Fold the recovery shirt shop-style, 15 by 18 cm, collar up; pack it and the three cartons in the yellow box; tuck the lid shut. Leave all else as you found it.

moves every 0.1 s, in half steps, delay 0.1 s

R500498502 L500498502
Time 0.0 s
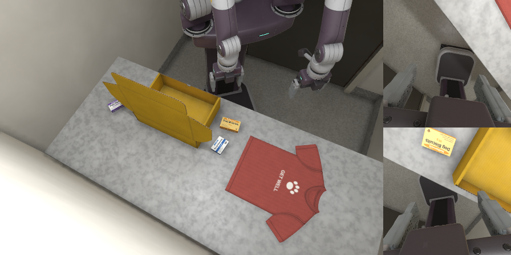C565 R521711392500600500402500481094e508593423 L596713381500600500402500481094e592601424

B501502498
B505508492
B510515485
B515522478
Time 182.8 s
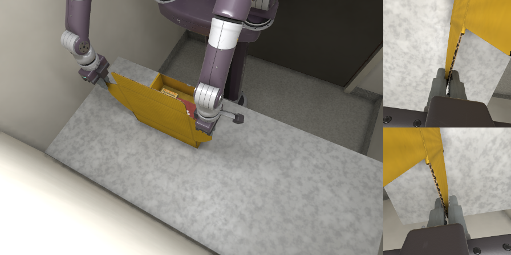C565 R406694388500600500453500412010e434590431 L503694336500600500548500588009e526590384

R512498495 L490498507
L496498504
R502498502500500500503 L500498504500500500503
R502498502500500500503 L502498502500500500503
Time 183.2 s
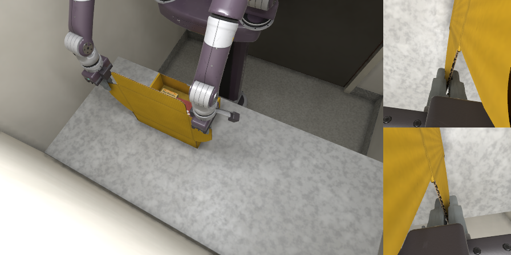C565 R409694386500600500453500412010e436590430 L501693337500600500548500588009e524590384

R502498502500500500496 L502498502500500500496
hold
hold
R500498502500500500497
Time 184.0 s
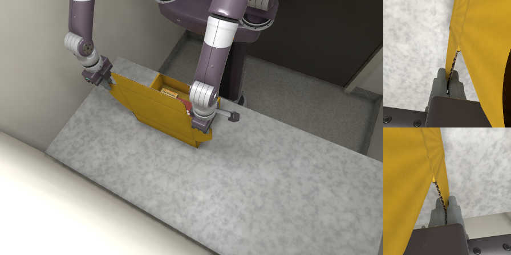C565 R409694386500600500453500412007e436590430 L501693337500600500548500588007e524590384

hold
R502498504500500500497
hold
L500498502
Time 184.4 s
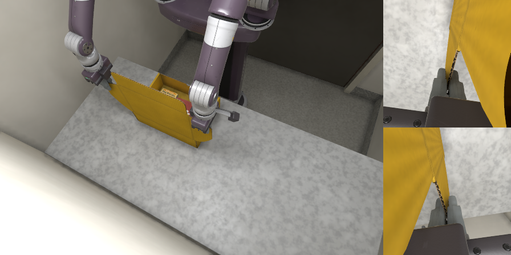C565 R409694386500600500453500412008e436589431 L501693338500600500548500588007e524590385

R500498502500500500497
hold
hold
R502498504500504500500 L500498504500498500500
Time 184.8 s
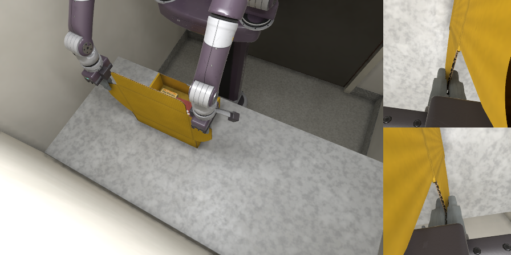C565 R409694386500600500453500412007e436590431 L501693338500600500548500588007e524590385

R504498506500506500505 L502498504500494500500
R505498508500510500500 L503498508500490500500
R505498510500514500497 L505500510500486500500
R507498512500520500500 L505500512500480500500
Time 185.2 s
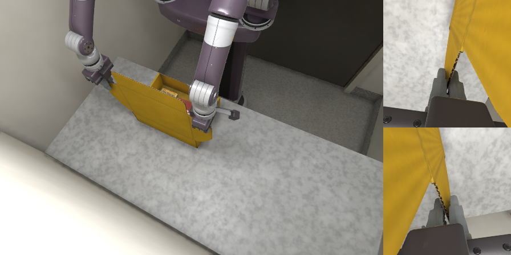C565 R409694387500600500449500414012e436589431 L501693338500600500544500590007e524590385

R509500513500526500500 L505500516500474500500
R511500513500530500497 L505498518500470500500
R513500513500532500500 L503498520500468500500
R515498513500534500500 L503500520500466500500
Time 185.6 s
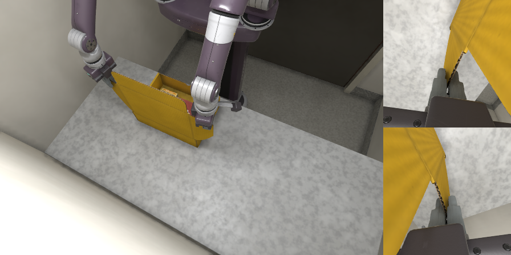C565 R411694390500600500432500427007e437588432 L502693341500600500523500597008e525588386

R517498515502534500500 L502500522502466500500e496490500
R517498513502534500500 L500500522502466500500
R519498511500534500500 L500498522500466500500
R521498511500536500505 L500498522500466500500
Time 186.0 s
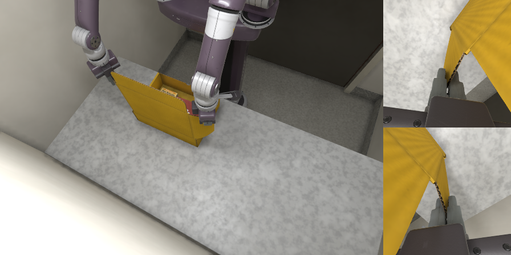C565 R414694392500600500415500447007e438585433 L503693345500600500498500600008e525586387

R523498508500536500500 L498498522502466500500
R523498508500534500496 L495498520502466500500
R521498509500534498500 L495498520500466500500
R519498507500534498500 L495498520500464502500
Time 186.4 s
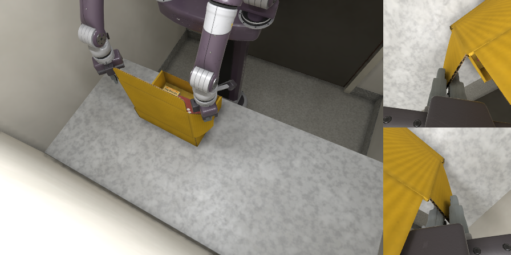C565 R418694394500600500404500471010e440584434 L502693349500600500472500596009e524584390

R516498505500534500500 L495498518502464502500
R518498503500534500500 L493500519502466500500
R518498501500534500500 L491500519500466500500
R520498501500534500500 L489500517500466500500
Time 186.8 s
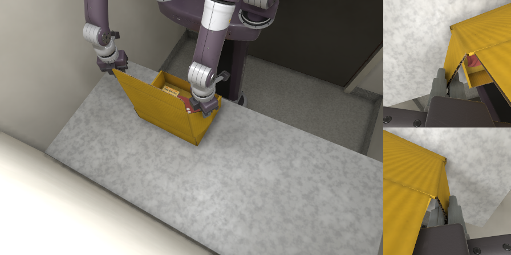C565 R422694395500600500400500497008e442583434 L500693353500600500448500585008e524583392

R520498501500534498500 L489500515500466502500
R520500499500534498500 L489502513500466502500
R520500497500534500500 L487502513500466500500
R522500496502534500500 L487502511502466500500
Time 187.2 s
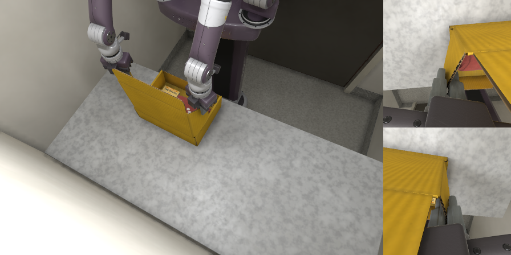C565 R425694394500600500402500519008e444582434 L498693356500600500430500571008e522582393

R522500494500532500500 L487502509502466502500
R520500493500530500500 L487500509500470502500
R518500493500526500500 L487500509500474502500
R514500495500520500500 L488500507500478500500
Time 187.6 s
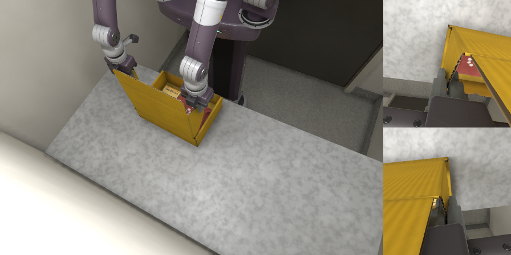C565 R429694393500600500411500546008e446582433 L495693358500600500413500549008e521583394

R510500495500516500500 L492500505500484500500
R508500495502510500500 L494500504500490502500
R506500498502506500500 L498500504500494502500
hold
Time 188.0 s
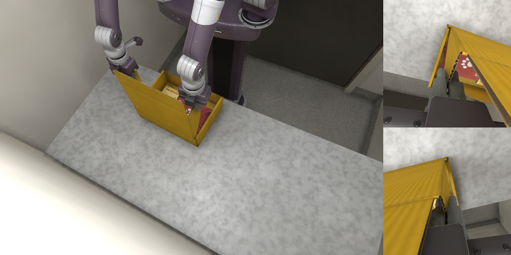C565 R430694392500600500417500556008e447582433 L493693359500600500408500539007e520583395

L500500502500500500500
R502498502500498498500
hold
hold
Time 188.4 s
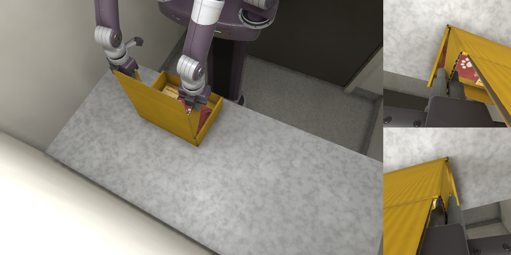C565 R431694392500600500418500557008e447582433 L493693359500600500407500538007e520583395

R502498500
R502498498 L500500500 B499500500
R500498494 L498500496 B496500500
R497500490 L495500490 B493500500
R495500486 L495500486 B491500500
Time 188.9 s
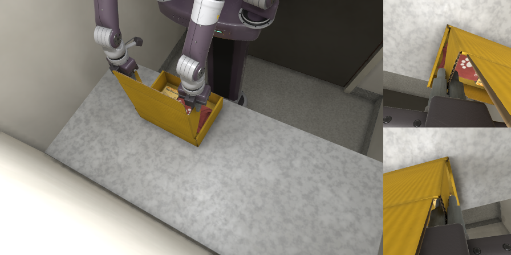C565 R430694392500600500418500557008e447582433 L493693359500600501407500538008e520583395

R495500482 L493500484 B490500500
R492498478 L491498481 B488500500
R490498477 L488498477 B486500500
R488500477 L488500475 B485500500
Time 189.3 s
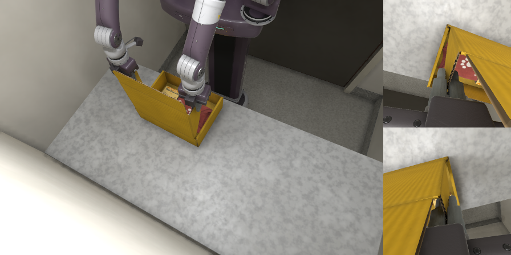C565 R431694392500600500418500557008e448584435 L493693359500600501407500538007e521585397

R488500477 L488500475 B485500500
R488500475 L486498475 B485500500
R488498475 L486498475 B486500500
R488498477 L488498477 B487500500
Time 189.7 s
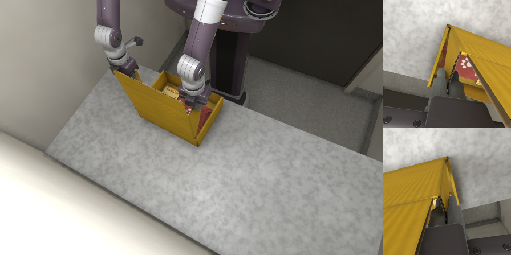C565 R431694392500600500417500556008e450588438 L493693359500600501408500538007e522588400

R490500479 L491500481 B488500500
R493500482 L491500485 B490500500
R495500486 L493500488 B492500500
R495498490 L495498490 B494500500
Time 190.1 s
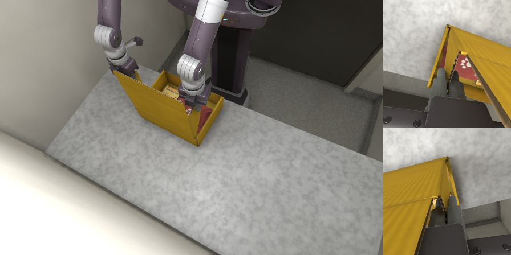C565 R431694392501600500417500556008e451590440 L493693359500600501408500538007e523591402

R498498494 L498498494 B496500500
hold
hold
R502498502500500500497 L502498502500500500497
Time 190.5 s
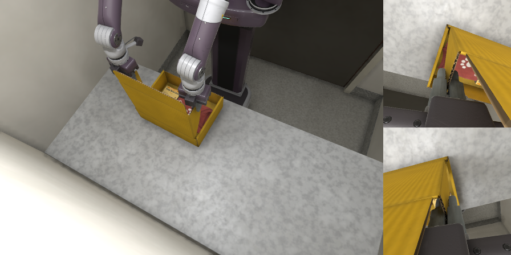C565 R431694392500600500417500556008e451591441 L493693359500600501408500538007e524592403

hold
hold
hold
R502498504
R502498504498500502500 L502500506498500502500
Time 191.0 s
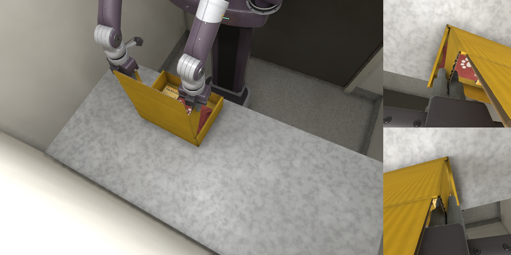C565 R431694392500600500417500556007e451591441 L493693359500600501408500538006e524592403

R505500508494500502500 L505500508494500502500
R509500511492500503500 L507502512492500503500
R509502513492500505500 L507502514492500505500
R509502515490500505500 L507504516490500507500
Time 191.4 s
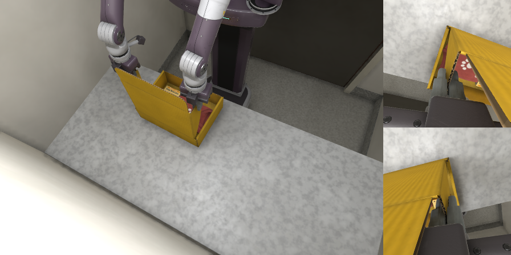C565 R432694393498600496417501556007e452589443 L494694360498600496408499538006e525590405

R511504517488500505500 L509506519489500509500
R513506519486500505500 L512508521489500509500
R514506521486500505500 L512510521489500509500
R512508521486500505500 L512510521487500509500
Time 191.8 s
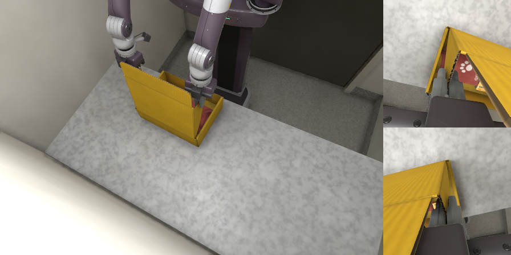C565 R434696397494599486417503556007e454586446 L496696364491599488408497539006e527586408

R509508519486500503500 L511512519487500509500
R511510519486500503500 L511512519489500509500
R511512519486500505500 L511514519489500509500
R510512521488500505500 L511514519489500509500
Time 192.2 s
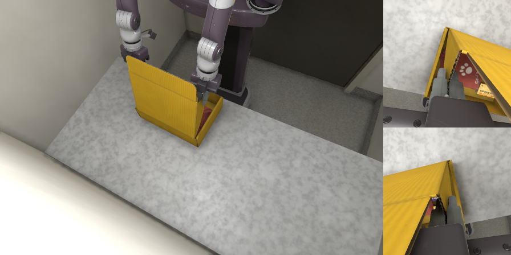C565 R436698401489596474416505555007e456583449 L498698368484596478408494539007e529584411

R510514521488502503500 L511516517489498509500
R511516519488502503500 L511516517489498509500
R515516519486502503500 L509518517489498509500
R515514517486502503500 L507518516489498511500
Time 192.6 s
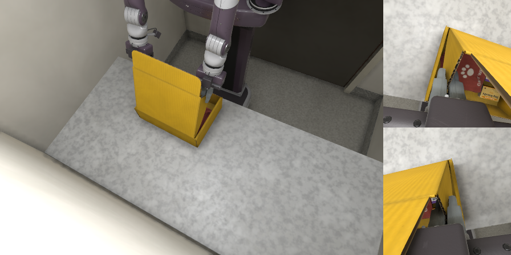C565 R437700404486593465415507553007e456583451 L501701371479593469409493541007e529584412

R513514517486502503500 L509518513489498511500
R513514517486500501500 L509518515489498511500
R513516517486500503500 L509518517489498511500
R513516517486502505500e504522496 L509518517489498509500e495514490
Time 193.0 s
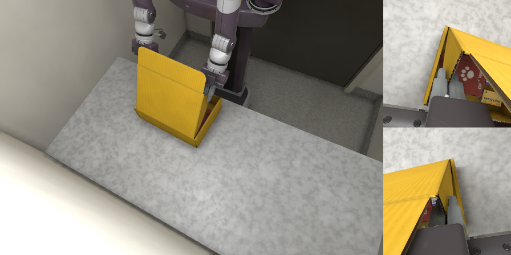C565 R440704408481587454415508552007e457586450 L502706374472587459410490542007e528587411

R513516515488502505500 L509520515487498509500
R511516515488502505500 L507520514487498509500
R509516513488502507500 L507520514486498507500
R509516513489502509500 L507520514486498507500
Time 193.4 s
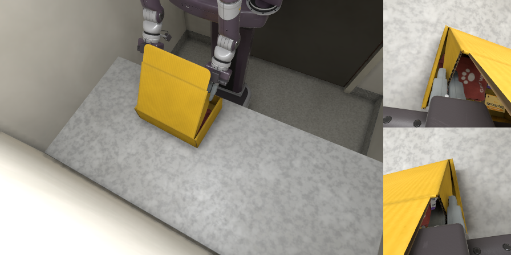C565 R442708411474580446415508552007e459592447 L504710377467580450410489542007e526594410

R509516511488502507500 L507520514488498507500
R509516511490502507500 L507518512488498507500
R507512510492502507500 L505514510490498505500
R505510508494502504500 L505510508494500502500
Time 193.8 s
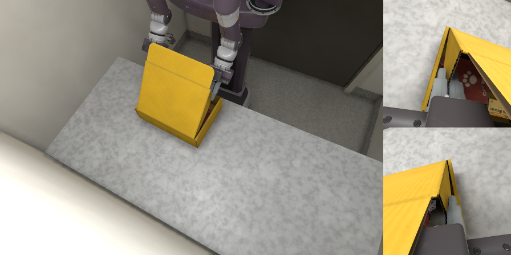C565 R443712413467573440416506554007e461600443 L505714380464573442410489542006e522602408

R504506504496500502500 L502506506496500502500
R502502504498500502500
L500500502498500500500
hold
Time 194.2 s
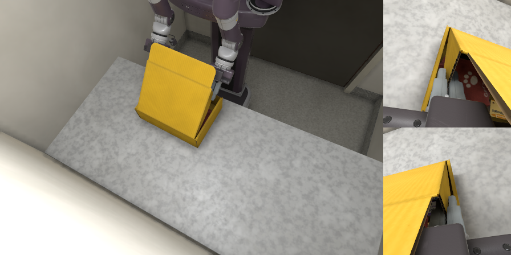C565 R444713414465571439416505554007e462604441 L506715380464571440410489542006e520606407

hold
R502500502500500500509
hold
hold
hold
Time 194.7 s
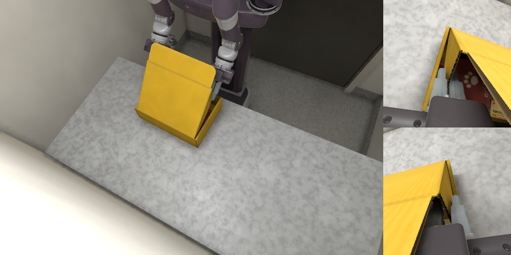C565 R444713414465571439416505554016e463604441 L506715380464571440410490542006e520606407

R502498502
R504500506502500498500
R509504509504500498500
R513510517506500496500
R518516525510500493500
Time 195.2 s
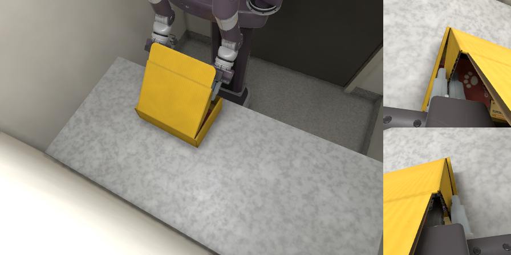C565 R445714415466572440416505554016e463604441 L506715380464571440410490542006e520606407

R522522530513500491500
R525526534517498489500
R523528534519498487500
R518526533521498486504
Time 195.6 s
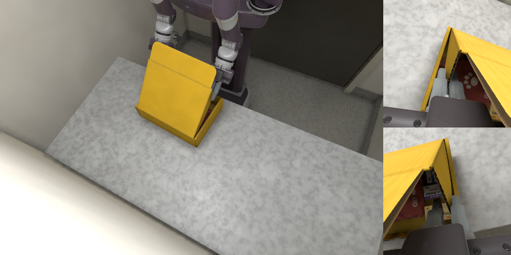C565 R450719422472581448416505554016e464604440 L506715380464571440410490542006e520606407

R502516526517496489500
R481504519510494493500
R456496523500492498500
R438494527494490502500
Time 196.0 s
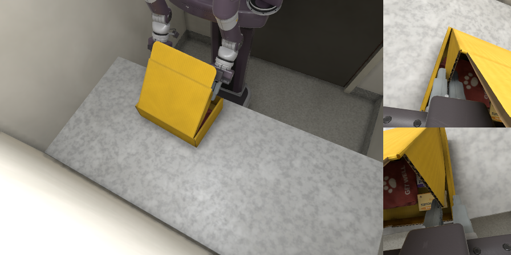C565 R448722427479587456414506551021e458604441 L506715380463571440410490542007e520606407

R441494518488486505500
R449490510484484507495 L508498495500494502497
R448484504482482507500
R510500501504506498500 L506498500500500500497
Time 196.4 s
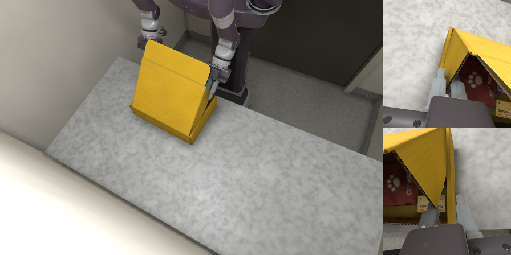C565 R439720427484582444407507537030e443605449 L503715382462571441411491545011e518606409

R521508509510518495497 L508498499500500500497
R509500507502508500500 L514498497500498504497
L506500500
hold
